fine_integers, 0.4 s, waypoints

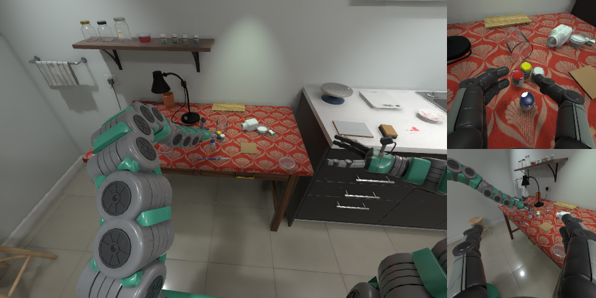R 541 -304 306, 47 87 -13, 87 -48 -9, 126, tips 0 -75 146, 12 74 147, -12 74 147. L 879 171 85, 82 -29 -50, -34 -94 -1, 40, tips 0 29 145, 12 -28 147, -12 -28 147. Camera 33 9 738, 74 8 -67, 11 -99 0
54071,-30364,30606,-17021,-9218,-14133,12610,0,-7488,14559,1152,7362,14674,-1152,7362,14674,87933,17145,8474,25453,-4501,14725,3997,0,2914,14526,1151,-2796,14674,-1152,-2790,14652

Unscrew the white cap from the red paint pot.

54075,-30349,30602,-17017,-9221,-14127,12610,0,-7487,14559,1152,7360,14675,-1152,7360,14675,90319,17358,8476,24118,-7360,13353,4039,0,2940,14532,1151,-2826,14680,-1151,-2820,14659
